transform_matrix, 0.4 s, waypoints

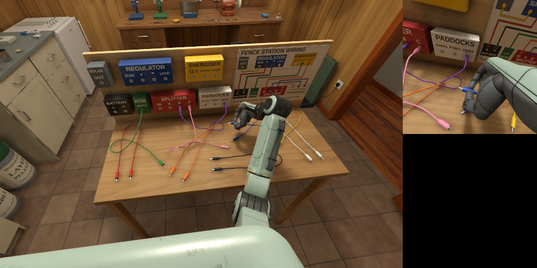R 265 648 93, -40 6 -91, 22 97 -3, 0, tips 23 41 128, 25 66 131, 8 54 76, -13 52 67. Base. Head 83 48. Camera 40 78 682, 8 66 -74, 99 -12 0
matrix: -0.890 0.223 -0.399 0.265 0.215 0.974 0.065 0.648 0.403 -0.028 -0.915 0.093; gripper: 0.000; thumb: 0.023 0.041 0.128; index: 0.025 0.066 0.131; middle: 0.008 0.054 0.076; ring: -0.013 0.052 0.067
base: 0.000 0.000 0.000
head: 1.452 0.839

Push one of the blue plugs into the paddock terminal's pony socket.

matrix: -0.791 0.484 -0.374 0.240 0.463 0.873 0.150 0.669 0.399 -0.054 -0.915 0.103; thumb: 0.024 0.048 0.125; index: 0.026 0.060 0.127; ring: -0.013 0.051 0.068
